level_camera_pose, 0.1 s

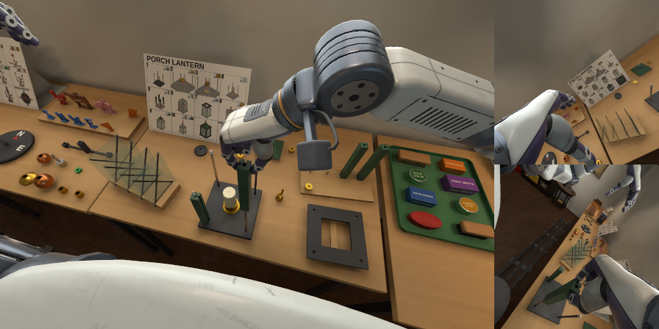R -5 320 220, -3 100 -1, -96 -3 27, 8, tips 15 30 124, 15 61 126, 6 45 63, -10 43 56, -22 42 51. L -398 183 342, 0 100 0, -24 0 -97, 96, tips 15 12 123, 21 -106 124, 4 -106 125, -13 -107 122, -28 -104 102. Base. Head 14 55. Camera 1452, 0 82 57, 100 0 0
R499580305497600499404497527008t500500500i500500500m500500500r500500500l500500500 L400546336500600500476500403096t500500500i500500500m500500500r500500500l500500500 B500500500 E500500

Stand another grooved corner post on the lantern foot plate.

R499581305497600500404497527000t502518494i503484494m500499500l501500500
